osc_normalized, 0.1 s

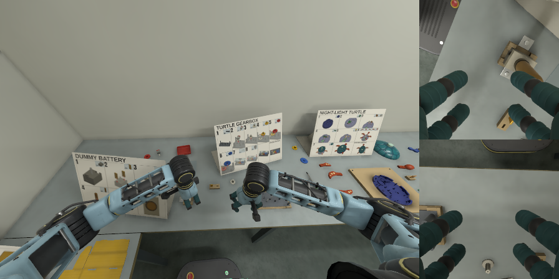R 333 -163 146, 0 0 -100, 0 100 0, 48, tips 19 -32 131, 19 32 131, -19 32 131, -19 -32 131. L 378 61 148, 0 0 -100, 91 42 0, 39, tips 19 27 131, 19 -28 131, -19 -28 131, -19 28 131. Base. Camera 136 -6 742, 69 -5 -72, -8 -100 0

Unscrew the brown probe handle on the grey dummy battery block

[0.000, 0.000, 0.000, 0.000, 0.000, 0.000, 0.13, 0.000, 0.000, 0.000, 0.000, 0.000, 0.000, 0.000, 0.000, 0.000, 0.000, 0.000, 0.000, 0.000, 0.000, 0.000, 0.000, 0.000, 0.000, 0.30, 0.000, 0.000, 0.000, 0.000, 0.000, 0.000, 0.000, 0.000, 0.000, 0.000, 0.000, 0.000, 0.076, 0.025, -0.022]
